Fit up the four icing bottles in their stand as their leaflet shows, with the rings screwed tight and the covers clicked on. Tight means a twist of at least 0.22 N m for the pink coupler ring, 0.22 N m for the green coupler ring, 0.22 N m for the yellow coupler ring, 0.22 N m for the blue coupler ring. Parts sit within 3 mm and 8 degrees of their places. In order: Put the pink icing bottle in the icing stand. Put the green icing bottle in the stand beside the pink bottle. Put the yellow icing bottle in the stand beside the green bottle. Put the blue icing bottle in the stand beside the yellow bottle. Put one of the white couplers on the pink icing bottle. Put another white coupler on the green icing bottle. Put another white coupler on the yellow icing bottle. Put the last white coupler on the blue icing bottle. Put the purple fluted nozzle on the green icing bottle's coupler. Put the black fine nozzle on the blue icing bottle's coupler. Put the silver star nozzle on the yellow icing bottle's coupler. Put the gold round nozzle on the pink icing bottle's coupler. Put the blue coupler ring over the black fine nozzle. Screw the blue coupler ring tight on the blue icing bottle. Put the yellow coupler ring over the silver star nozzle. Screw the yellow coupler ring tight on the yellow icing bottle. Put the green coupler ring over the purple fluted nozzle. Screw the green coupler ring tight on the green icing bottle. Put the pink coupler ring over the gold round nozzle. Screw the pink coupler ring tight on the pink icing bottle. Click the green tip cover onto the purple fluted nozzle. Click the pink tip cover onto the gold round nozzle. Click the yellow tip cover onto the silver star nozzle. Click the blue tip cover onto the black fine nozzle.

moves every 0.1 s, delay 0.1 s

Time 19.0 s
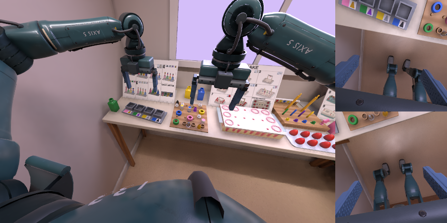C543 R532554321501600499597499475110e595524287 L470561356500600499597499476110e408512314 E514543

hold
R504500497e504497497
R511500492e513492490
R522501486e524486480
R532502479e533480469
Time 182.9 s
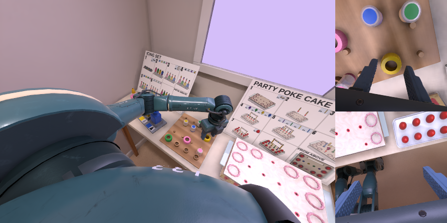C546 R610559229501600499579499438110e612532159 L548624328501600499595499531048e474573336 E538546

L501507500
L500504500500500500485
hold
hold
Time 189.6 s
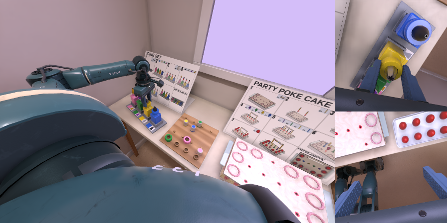C546 R610559229501600499579499438110e612532160 L469602368498600500441499420037e405545329 E538546

L500502501500546500500
L500502501501545500500
L500502501501545500500
L500502501500546500500
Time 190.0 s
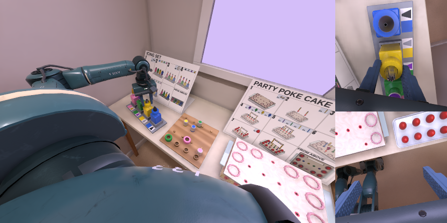C546 R610559229501600499579499438110e612532160 L469602368499600501403499477037e405545329 E538546

L501503501500546500500
L501502500500546500500
L500502500500546500500
L500502500500545499500
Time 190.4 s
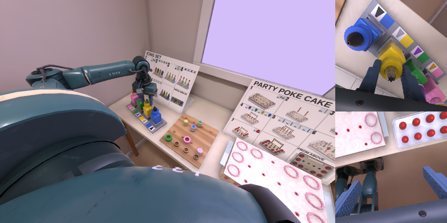C546 R610559229501600499579499438110e612532160 L469602368499600501411499545037e405545329 E538546

L500503500500545499500
L501502501501546500500
L501502501500545500500
L501503501500545500500
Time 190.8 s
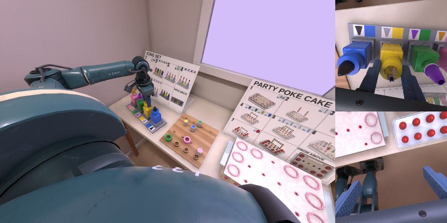C546 R610559229501600499579499438110e612532160 L469602368501600501460499592037e405545329 E538546

L500502500501546500500
L500502500501546500500
L500502501500546500500
L501503501500545500500
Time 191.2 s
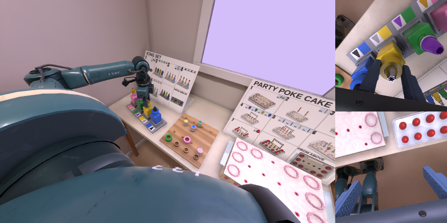C546 R610559229501600499579499438110e612532160 L469602368501600501528499596037e405545329 E538546

L501502501500545500500
L501502501500545500500
L500502501500546499500
L500503500501546499500
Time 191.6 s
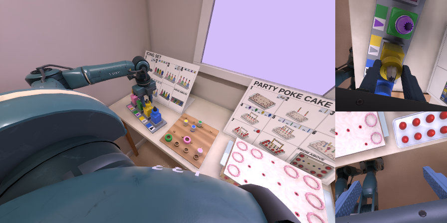C546 R610559229501600499579499438110e612532160 L469603368501600499583500556037e405545329 E538546

L501502500501546499500
L501502501500546500500
L501502501500546500500
L501503500500545499500
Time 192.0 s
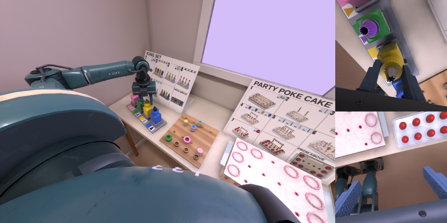C546 R610559229501600499579499438110e612532160 L469603368500600498599499490037e405545329 E538546

L501502500500545499500
L501502500500542500500
L501502500500535500500
L501502500500520499500
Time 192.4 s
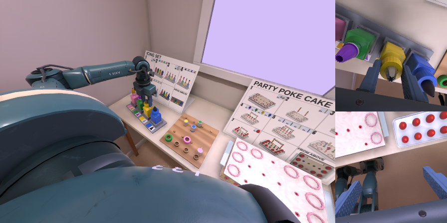C546 R610559229501600499579499438110e612532160 L469603368499600498573499432037e405545329 E538546

hold
hold
L500500500500500500500
hold
hold
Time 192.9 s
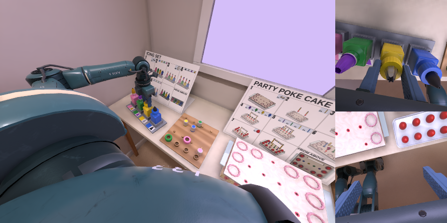C546 R610559229501600499579499438110e612532160 L469603368499600498565499424037e405545329 E538546

hold
hold
L500500500500500500514
L500500500500500500510
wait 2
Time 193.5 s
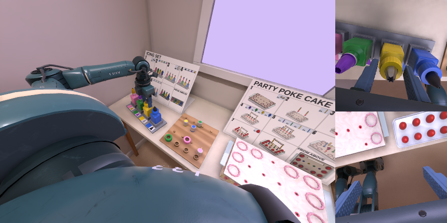C546 R610559229501600499579499438110e612532160 L469603368499600498565499424047e405545329 E538546

L500501500500489500500
L501502500500466500500
L501502500500449500500
L501501500500444500500
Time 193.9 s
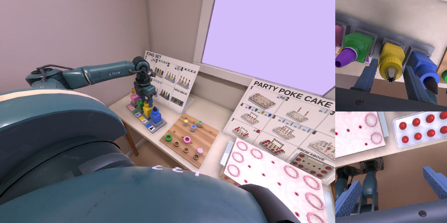C546 R610559229501600499579499438110e612532160 L469603368500600498587499451047e405545329 E538546

L500500500500442500500
L500500500500441500500
L500500500501441500500
L500500500501441500500
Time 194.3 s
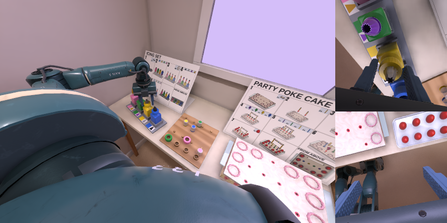C546 R610559229501600499579499438110e612532160 L469603368501600499593499536047e405545328 E538546

L500500500500441500500
L500500500500441500500
L500500501500442500500
L500500501500441499500
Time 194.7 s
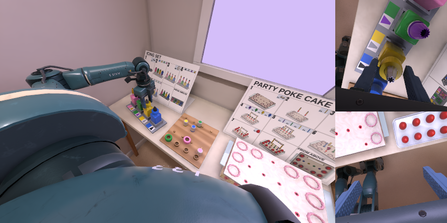C546 R610559229501600499579499438110e612532160 L469603368501600501530499595047e405546328 E538546

L500500501500441500500
L500500500500441500500
L500500500500441500500
L499500500500442500500
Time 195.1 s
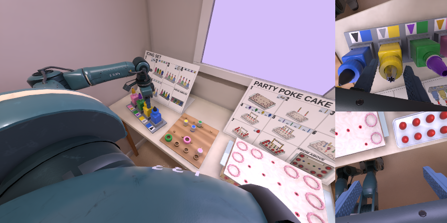C546 R610559229501600499579499438110e612532160 L469603368501600501444499583047e405546328 E538546

L500500500500441500500
L500500500500441500500
L500500500500441500500
L500500500500442501500
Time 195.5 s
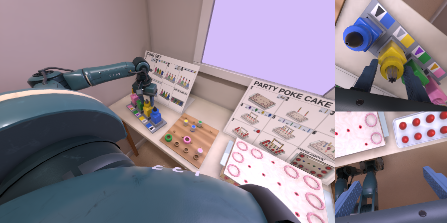C546 R610559229501600499579499438110e612532160 L469603368499600501400499507047e405547328 E538546

L500500500500443501500
L500500500500443500500e499497500
L500500499500455500486
L500500500500478500500
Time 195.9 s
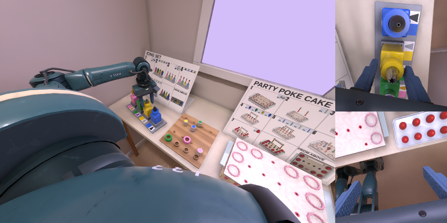C546 R610559229501600499579499438110e612532160 L469603368498600500429499430047e406547329 E538546

hold
hold
L500500500500511500500
L500500500500534500500
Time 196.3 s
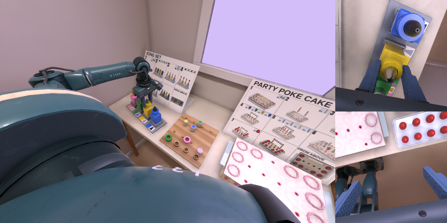C546 R610559229501600499579499438110e612532160 L469603368498600500436499424038e406547329 E538546

L500500500500551500500
L500500500500558500500
L500500500500559500500
L501500501500558500500
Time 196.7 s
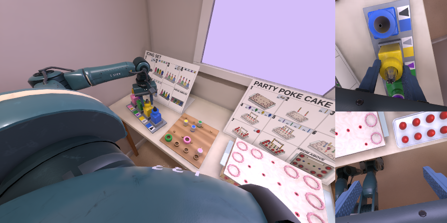C546 R610559229501600499579499438110e612532160 L469603368498600501401499489038e405547329 E538546

L501500501500559500500
L500500500500559499500
L500500500500559499500
L500500500500558500500
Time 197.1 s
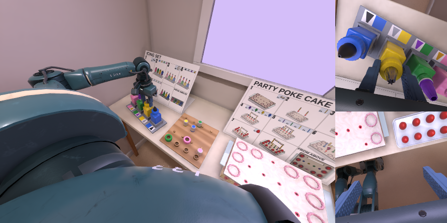C546 R610559229501600499579499438110e612532159 L469604368500600501430499571038e405546328 E538546

L500500500501559500500
L500500501501559500500
L500500501500559500500
L500500501500558500500
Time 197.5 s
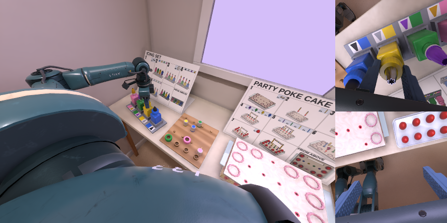C546 R610559229501600499579499438110e612532160 L469604368501600501512499599038e405546328 E538546

L500500500501559500500
L500500500501559499500
L501500501500559500500
L501500501500558500500
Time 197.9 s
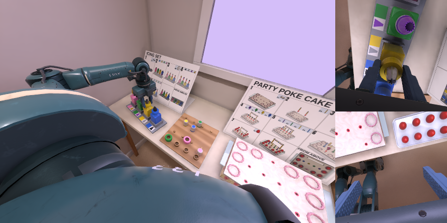C546 R610559229501600499579499438110e612532160 L469604368502600499585499553038e405546329 E538546

L501500500501558499500
L501500500501558499500
L501500500500559499500
L501500500500557499500
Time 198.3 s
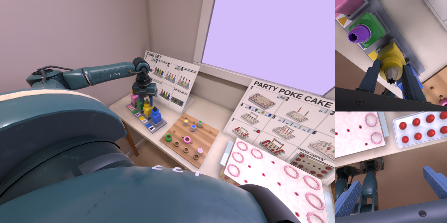C546 R610559229501600499579499438110e612532160 L469604368500600498594499467038e405546329 E538546

L501500500500545500500
L501500500500523500500
hold
hold
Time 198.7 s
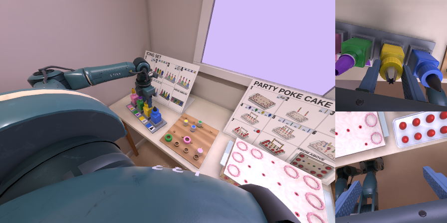C546 R610559229501600499579499438110e612532160 L469604368499600498565499424038e406546329 E538546

L500500500500500499514
L500500500500500500509
hold
hold
